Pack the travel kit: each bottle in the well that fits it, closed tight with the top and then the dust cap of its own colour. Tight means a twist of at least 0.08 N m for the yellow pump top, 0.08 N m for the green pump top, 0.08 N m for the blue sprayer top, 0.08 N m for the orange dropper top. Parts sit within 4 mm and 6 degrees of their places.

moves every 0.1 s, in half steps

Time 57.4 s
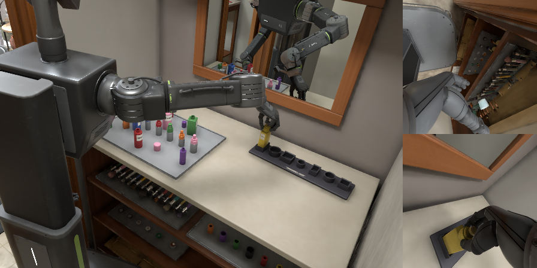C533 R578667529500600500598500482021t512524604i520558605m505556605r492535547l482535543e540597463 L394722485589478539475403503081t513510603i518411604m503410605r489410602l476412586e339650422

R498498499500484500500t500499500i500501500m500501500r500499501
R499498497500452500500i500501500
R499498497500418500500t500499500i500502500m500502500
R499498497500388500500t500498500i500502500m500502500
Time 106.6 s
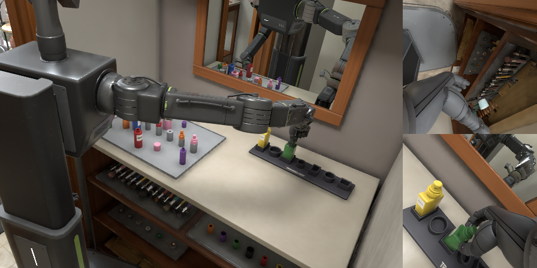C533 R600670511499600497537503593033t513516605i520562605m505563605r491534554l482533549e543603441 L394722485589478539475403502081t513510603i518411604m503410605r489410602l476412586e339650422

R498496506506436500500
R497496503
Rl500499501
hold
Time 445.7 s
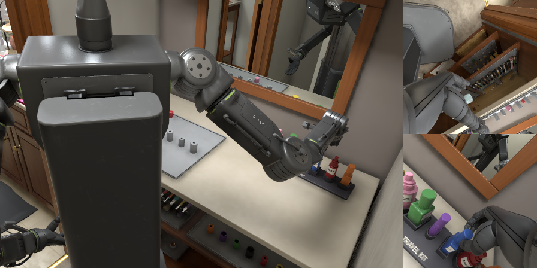C533 R623664495502600506551494586020t512522604i520554605m505554605r491535547l482535543e564618415 L420696426550478584478403487081t513510603i518411604m503410605r489410602l476412586e411624343

R476412516500494500500t500495500i500507500m500507500r500500501l500500501
R453400529500490500500t500491500i500510500m500511500r500499503
R423412545498482499500t500493500l500498504
R397436560497478501500r500499506l500499503
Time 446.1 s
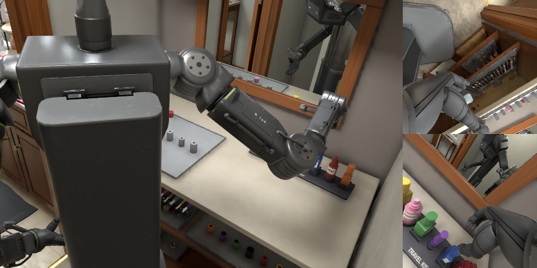C533 R615649500502600506546494589037t512514604i520564605m505564605r492534550l482534545e566614413 L420696426550478584478403487081t513510603i518411604m503410605r489410602l476412586e411624343

R381472569497474501500t501499500l501499504
R374500573497474501500l501499503
R371518575497472501500r500500502
R370526574497472501500
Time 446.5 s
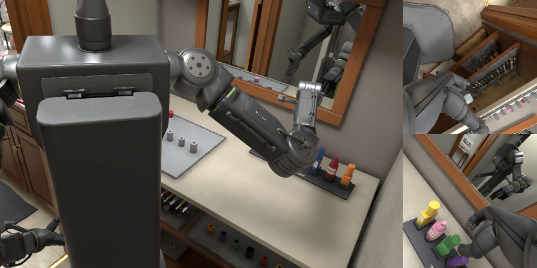C533 R595648511501600504533496594038t513514604i520565605m505565605r492533555l482533549e566615416 L420696426550478584478403487081t513510603i518411604m503410605r489410602l476412586e411624343

R367530575499472502500l500500501e502508540
R367530575500472500500l500500501
R367530575500472500500
R368528573500472500500
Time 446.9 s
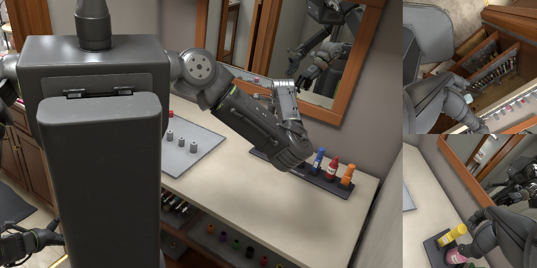C533 R575653524501600504518496598038t513514604i520565605m505565605r492533555l482533550e567616424 L420696426550478584478403487081t513510603i518411604m503410605r489410602l476412586e411624343

R367528575499472502500
R369528576499472502500
R369528576499472502500
R369528576500472500500
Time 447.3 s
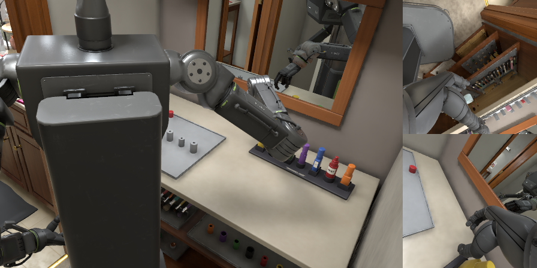C533 R554658536500600503503497600038t513514604i520565605m505565605r492533555l482533550e566617436 L420696426550478584478403487081t513510603i518411604m503410605r489410602l476412586e411624343

R371526577500472500500
R371526577500472500500
R370528578499472502500
R366530579499472502500
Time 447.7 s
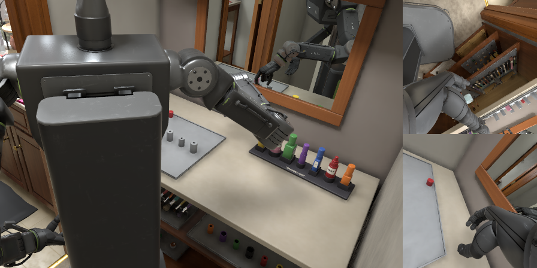C533 R536662547500600502489498599038t513514604i520565605m505565605r492533555l482533550e561620452 L420696426550478584478403487081t513510603i518411604m503410605r489410602l476412586e411624343

R365530577499472502500
R363532574500472500500
R364530572500472500500
R364528572500472500500
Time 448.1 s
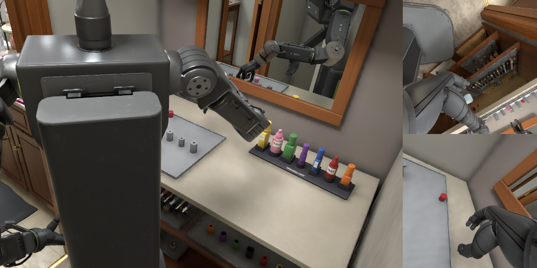C533 R515668559500600500474500597038t513514604i520565605m505565605r492533555l482533550e548625467 L420696426550478584478403488081t513510603i518411604m503410605r489410602l476412586e411624343

R366530573500474500500
R366532573500474500500
R368536572
R375538570502488501500
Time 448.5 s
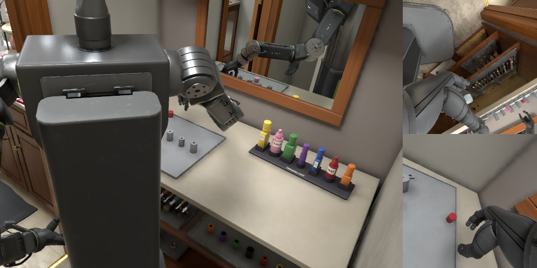C533 R491674573499600499461501592038t513514604i520565605m505565605r492533555l482533550e530627481 L420696426550478584478403488081t513510603i518411604m503410605r489410602l476412586e411624343

R398546556
R425550539
R456538520
R479522508503500499500
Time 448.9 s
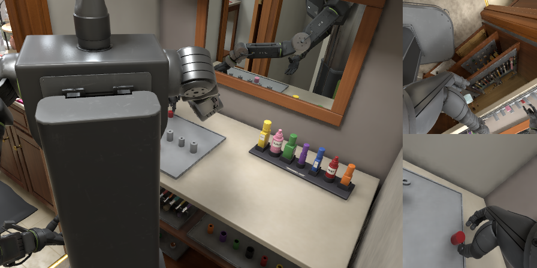C533 R480682579499600499459500591038t513514604i520565605m505565605r492533555l482533550e514624489 L420696426550478584478403488081t513510603i518411604m503410605r489410602l476412586e411624343

hold
hold
hold
hold
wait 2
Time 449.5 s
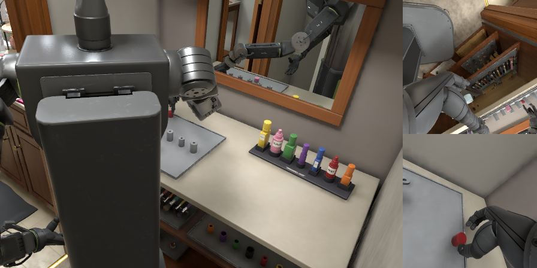C533 R479682580500600500459500591038t513514604i520565605m505565605r492533555l482533550e512624490 L420696426550478584478403488081t513510603i518411604m503410605r489410602l476412586e411624343

R503498497
R504498495
hold
hold
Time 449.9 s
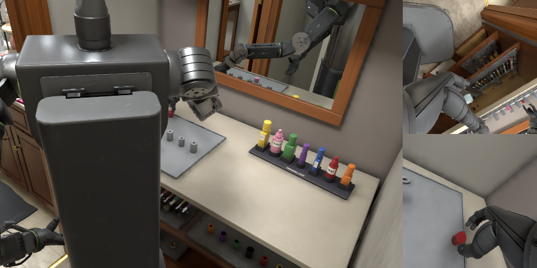C533 R480682579500600500459500591038t513514604i520565605m505565605r492533555l482533550e513624489 L420696426550478584478403488081t513510603i518411604m503410605r489410602l476412586e411624343

hold
R499510497
R497522495
R499530496
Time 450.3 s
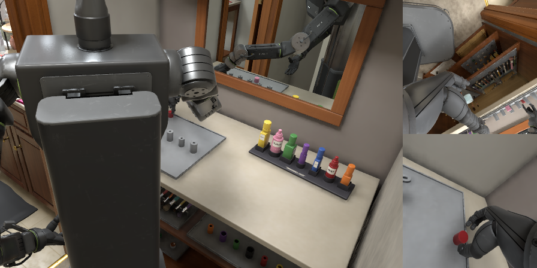C533 R479684579500600500459500591038t513514604i520565605m505565605r492533555l482533550e512624489 L420696426550478584478403488081t513510603i518411604m503410605r489410602l476412586e411624343

R502530494
R501520496
hold
hold
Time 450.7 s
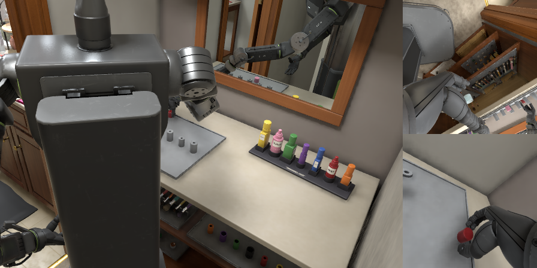C533 R480688579500600500459500591038t513514604i520565605m505565605r492533555l482533550e511624489 L420696426550478584478403488081t513510603i518411604m503410605r489410602l476412586e411624343

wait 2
Rt500504500i500495500m500496500
hold
Rt500504500i500495500m500496500
Rt500504500i500495500m500496500
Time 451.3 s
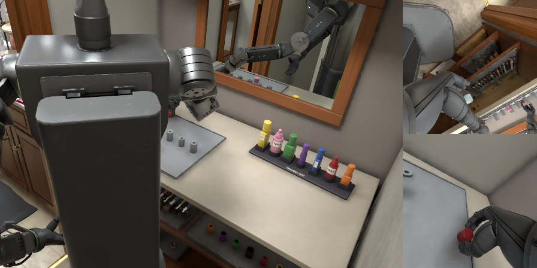C533 R479688579500600500459500591031t513517604i520560605m505561605r492533555l482533550e511624489 L420696426550478584478403488081t513510603i518411604m503410605r489410602l476412586e411624343

Ri500495500m500496500
Rt500503500i500495500m500496500
Rt500503500i500495500m500496500
Rt500503500i500495500m500496500
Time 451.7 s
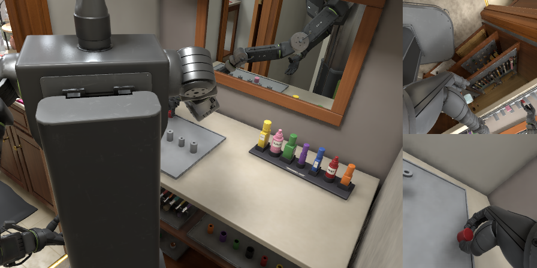C533 R480688579500600500459500591022t513520604i520554606m505556605r492533555l482533550e511624489 L420696426550478584478403488081t513510603i518411604m503410605r489410602l476412586e411624343

R501484498t500499500i500500499m500496500
R501456496i500500499m500496500
R514426488500502500500m500496500
R535404475500506500500t500505500i500498500m500499500
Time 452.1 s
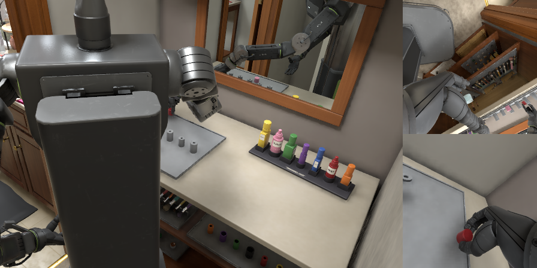C533 R480683578500600500459500591022t513519604i520554605m505552605r492533555l482533550e514625488 L420696426550478584478403488081t513510603i518411604m503410605r489410602l476412586e411624343

R561400461500512500500t501514497i499494499m500497498r500501498l500500499
R582410446500518500500t501521494i499491497m500493496r500500497l501500498
R600430435500522500500t502521494i498490497m500491496
R613448429498524499500i498488496m499490496r500500498l501500498
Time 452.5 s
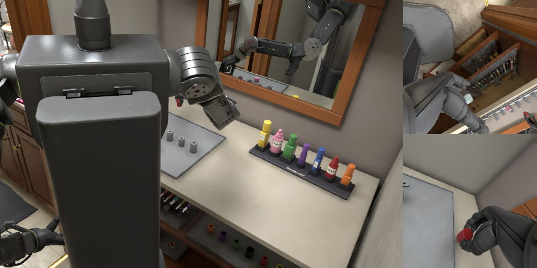C533 R489669573500600501466499594018t512522604i520553605m505552605r492534553l482533548e529627481 L420696426550478584478403487081t513510603i518411604m503410605r489410602l476412586e411624343

R622462425498526499500r500500498l500500498
R625470422498526499500r500500498
R627478423497526501500t502520493m500492496r500500498l500500498
R627482425497524501500
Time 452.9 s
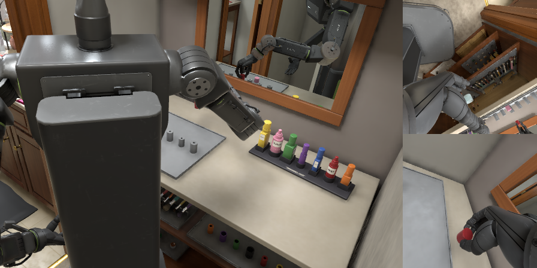C533 R511663559500600501481499598017t512522604i520553605m504551605r492533550l482533546e547626468 L420696426550478584478403487081t513510603i518411604m503410605r489410602l476412586e411624343

R629482425498526499500r500500498l500501498
R627478425498526499500
R625474424498526499500
R621474423498526499500r500501499l500501499
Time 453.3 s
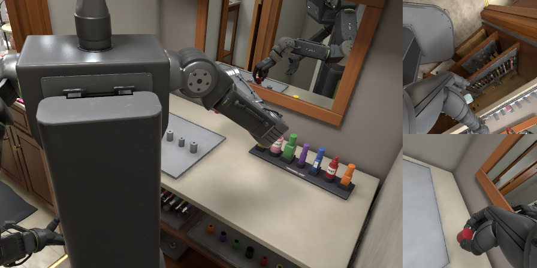C533 R532659547499600501496499600017t512523604i520553605m504551605r492533549l482534544e560620454 L420696426550478583478403487081t513510603i518411604m503410605r489410602l476412586e411624343

R621476423498526499500
R620476425499526497500
R620476425499526497500
R623476422499526497500m500492497r500501499l500501499
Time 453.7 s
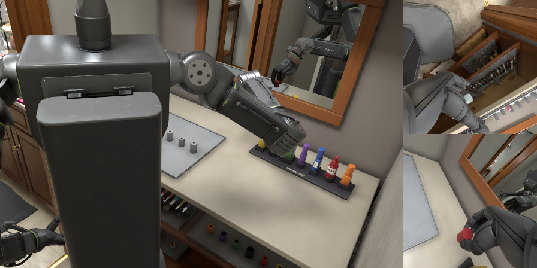C533 R551656535499600501510499600017t512523604i520553605m504551604r492534548l482534543e567616439 L420696426550478584478403487081t513510603i518411604m503410605r489410602l476412586e411624343

R625476422498526499500
R627476423498526499500
R627476425499528497500
R628476427499528497500
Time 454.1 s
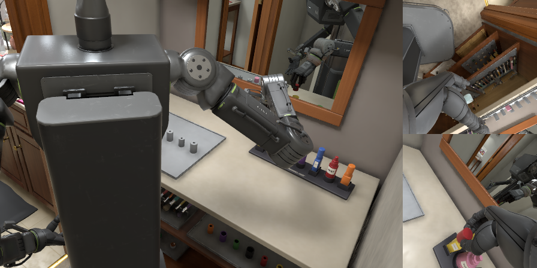C533 R571652523499600501524500597017t512523604i520553605m504551605r492535547l482535542e567616425 L420696426550478583478403487081t513510603i518411604m503410605r489410602l476412586e411624343

R626476427499528497500
R624478426498526499500
R620480425498526499500
R622480425498526499500
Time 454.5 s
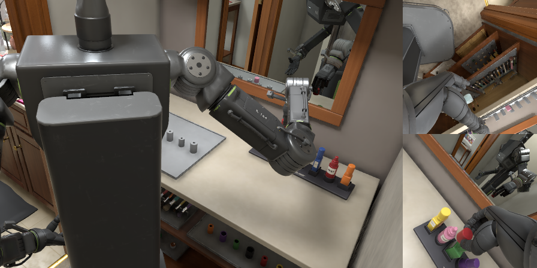C533 R592648511499600500538500593017t512523604i520553605m504551605r492535547l482535542e566615417 L420696426550478584478403487081t513510603i518411604m503410605r489410602l476412586e411624343

R624476426499528497500
R625476424501528498500
R625480422501526498500
R625490424500524500500
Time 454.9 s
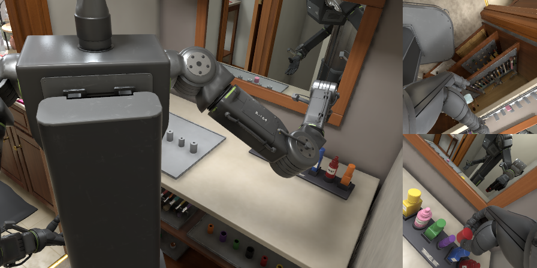C533 R612644499499600501551500586017t512523604i520553605m504551605r492535547l482535542e567613413 L420696426550478584478403487081t513510603i518411604m503410605r489410602l476412586e411624343

R617512430498520499500
R605544441
R582568455t503519494i498487495r499501500
R555580471
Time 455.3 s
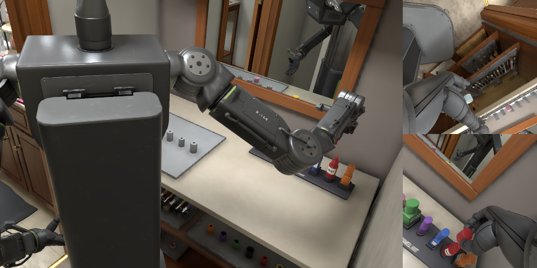C533 R629649489498600500558501582016t512523604i521553605m504551605r492535547l482535542e568612414 L420696426550478583478403487081t513510603i518411604m503410605r489410602l476412586e411624343

R531568482
R511544491
hold
R498506499
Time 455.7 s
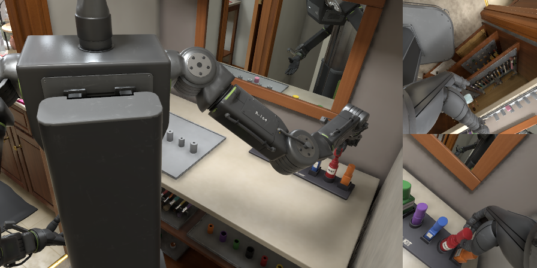C533 R633658486499600500558500581016t512523604i521553605m504551605r491536547l481535542e567614416 L420696426550478584478403487081t513510603i518411604m503410605r489410602l476412586e411624343

hold
hold
hold
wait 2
R495498503
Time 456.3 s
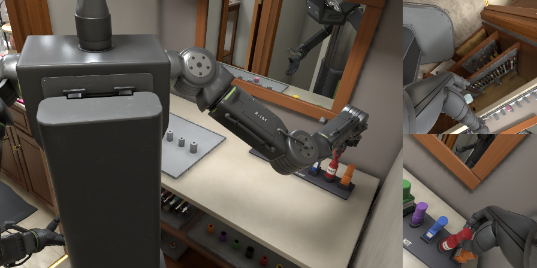C533 R633658486499600500558500581016t512523604i521553605m504551605r491536547l481535542e567614416 L420696426550478584478403487081t513510603i518411604m503410605r489410602l476412586e411624343

hold
hold
hold
hold
R500502500509500497500
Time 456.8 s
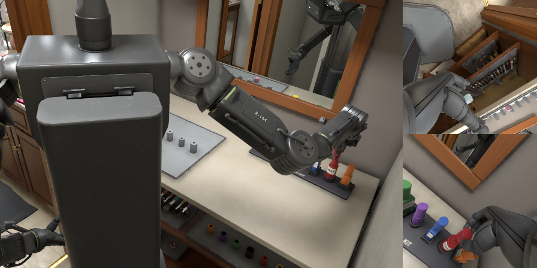C533 R633658487499600500558500581016t512523604i521553605m504551605r491536547l481535542e567614416 L420696426550478584478403487081t513510603i518411604m503410605r489410602l476412586e411624343

R503506499515500492500
R503506499515502492500t504519494i497486495
hold
hold
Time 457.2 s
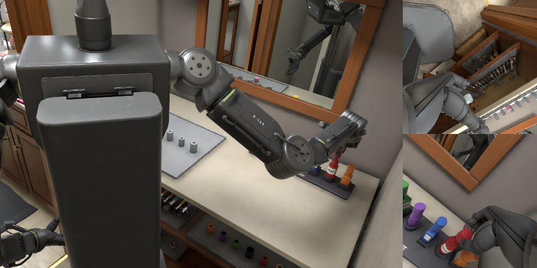C533 R634659486503600507559492581016t513523604i521553605m504550605r491536547l481535542e565616415 L420696426550478584478403487081t513510603i518411604m503410605r489410602l476412586e411624343

hold
hold
R499500502
R501502503502498501500
R501504503
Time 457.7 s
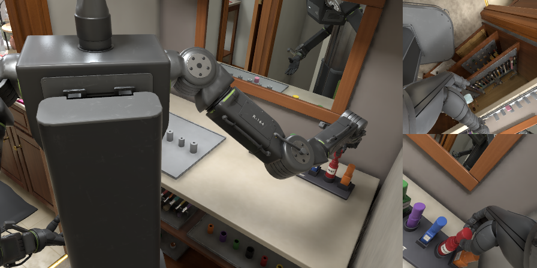C533 R634660487503600508558492581016t513523604i521553605m504550605r491536547l481535542e565617415 L420696426550478584478403487081t513510603i518411604m503410605r489410602l476412586e411624343

R501508503
R499510502
R497514501
R498514499
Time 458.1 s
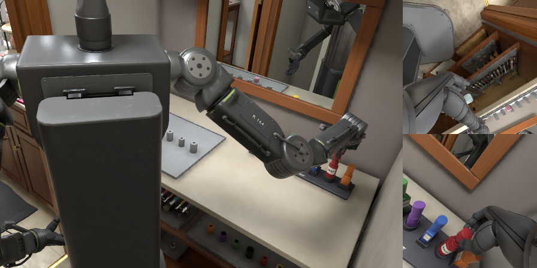C533 R635662487502600508558492581016t513523604i521553605m504550605r491536547l481535542e565617416 L420696426550478584478403487081t513510603i518411604m503410605r489410602l476412586e411624343

R498514499
R498512499
R498512499
R498514499
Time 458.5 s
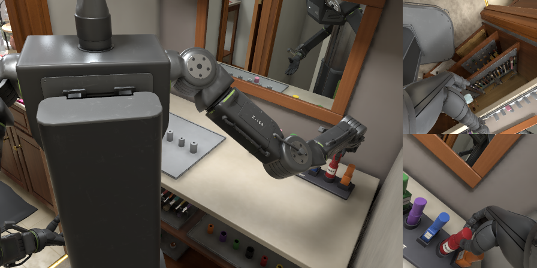C533 R635664487502600508558492581016t513523604i521553605m504550605r491536547l481535542e564618416 L420696426550478584478403487081t513510603i518411604m503410605r489410602l476412586e411624343

R498514499
R498514499
R497512501
R497514501m501494498
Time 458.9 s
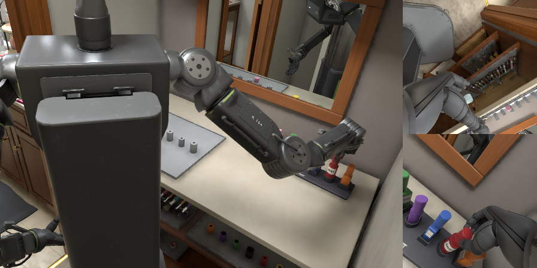C533 R635666486503600509558492581016t513523604i521553605m504550604r491536547l481535542e564618417 L420696425550478584478403487081t513510603i518411604m503410605r489410602l476412586e411624343

R499518502
R500518500
hold
R501502503t502519494i496485494m500495498
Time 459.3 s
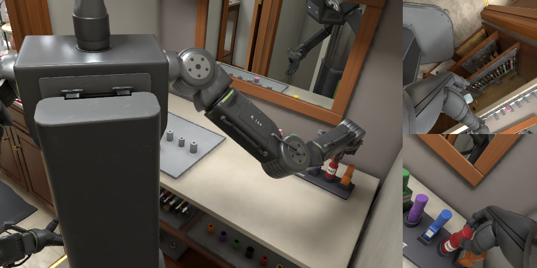C533 R635666486503600509558491581016t514523604i521553605m506550605r491536547l481535542e564619418 L420696425550478583478403487081t513510603i518411604m503410605r489410602l476412586e411624343

hold
hold
hold
hold
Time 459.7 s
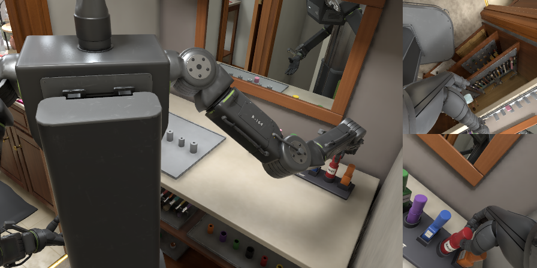C533 R635666487503600508558492581017t513523604i519553605m506550605r491536547l481535542e564618417 L420696426550478584478403487081t513510603i518411604m503410605r489410602l476412586e411624343

Ri499486495
R497504501t502518495i499487496
R497502501t501508498i499494498m500498499
R498500499t500499500i499500500m500501500
R498498499t500499500i499501500
R498492499t500499500i499502500m500502500
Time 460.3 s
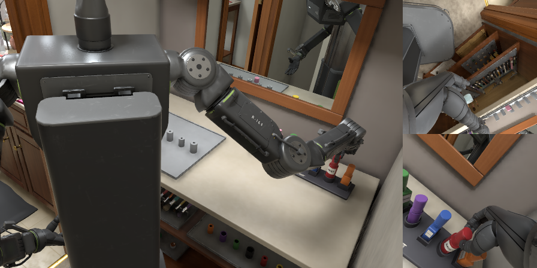C533 R635666487503600508558492581020t513521604i519554605m506551605r491536547l481535542e564618417 L420696426550478584478403487081t513510603i518411604m503410605r489410602l476412586e411624343

R496476501t500498500i499502500m500503500
R489454503t500497500i500504500m500504500
R460442506500494500500t500492500i501509500m500512500r500499504l500499503
R427444512500488500500i501509500m500512500r500499503l501497503
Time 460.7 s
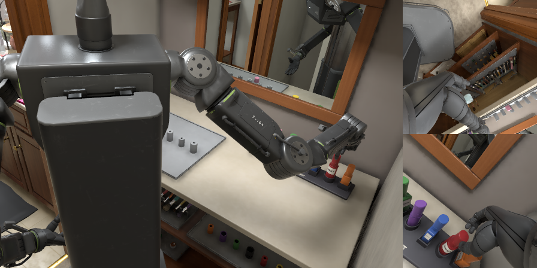C533 R633660487503600508558492581029t513517604i519560606m506557605r491536548l481535543e564617415 L420696426550478584478403487081t513510603i518411604m503410605r489410602l476412586e411624343

R392464516498478499500r500499505l500499503
R369486522498468499500l501498503
R358504524497462501500r500500503
R356514526497458501500l501499502
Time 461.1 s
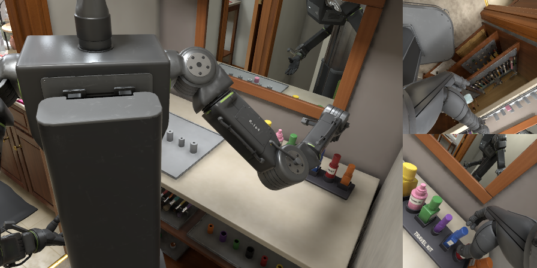C533 R615656490503600508545492589041t513512604i519566605m506566605r491534553l482532547e560619407 L420696426550478584478403487081t513510603i518411604m503410605r489410602l476412586e411624343

R356520526497456501500r500500502
R357522526497456501500l500500501
R356522526497456501500l500500501
R352522524497458501500
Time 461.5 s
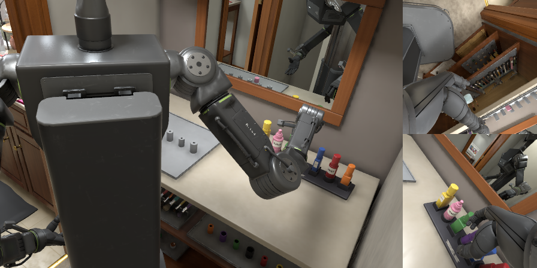C533 R592660494501600506523493597042t513512604i519566605m506566605r491534555l482532549e555622402 L420696426550478584478403487081t513510603i518411604m503410605r489410602l476412586e411624343

R352520524497458501500r500499501l500501501
R354518525497458501500
R357518526497456501500
R359520527497456501500
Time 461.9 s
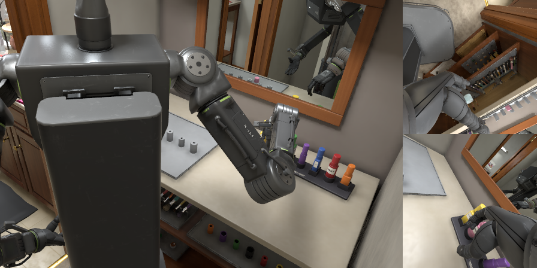C533 R572662497501600505503495600042t513512604i519566605m506566605r491534556l482533550e552624401 L420696426550478584478403487081t513510603i518411604m503410605r489410602l476412586e411624343

R357518526498456499500
R355516527498458499500
R355516527498458499500
R355518527497458501500
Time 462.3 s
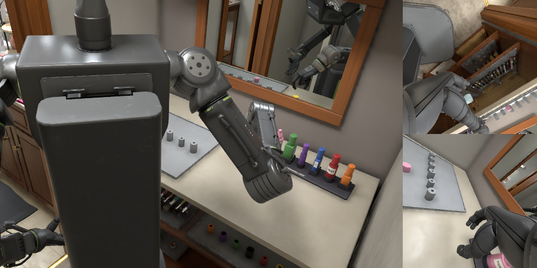C533 R546666502500600504477497597042t513512604i519566605m506566605r491534556l482533550e552626405 L420696426550478584478403487081t513510603i518411604m503410605r489410602l476412586e411624343

R359520522497456501500
R362524519497456501500
R362524517497456501500
R358522518497458501500
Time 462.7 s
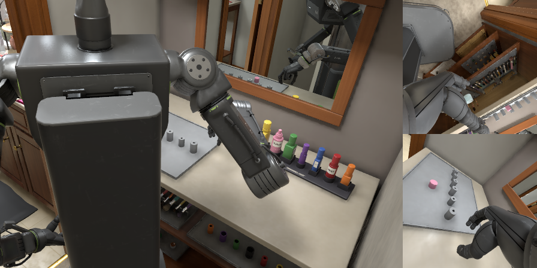C533 R524669506500600502454498589042t513512604i519566605m506566605r491534556l482533550e552630413 L420696426550478584478403487081t513510603i518411604m503410605r489410602l476412586e411624343

R355522519498458499500
R354522523498458499500e472538581
R356520526498456499500e463538589
R357516526497458501500e454538592
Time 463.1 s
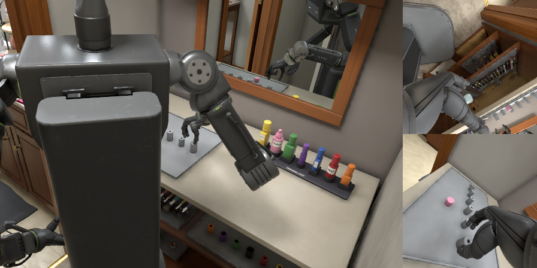C533 R501673509500600501435500576042t513512604i519566605m506566605r491534556l482533550e549635426 L420696426550478584478403487081t513510603i518411604m503410605r489410602l476412586e411624343

R361520523499466502500e440540582
R364528518499478502500e426542562
R384538516
R410546513
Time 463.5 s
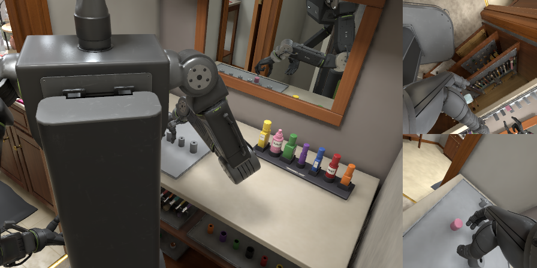C533 R480677512500600499424500565042t513512604i519566605m506566605r491534556l482533550e538642437 L420696426550478584478403488081t513510603i518411604m503410605r489410602l476412586e411624343

R444540512
hold
R489512503
hold
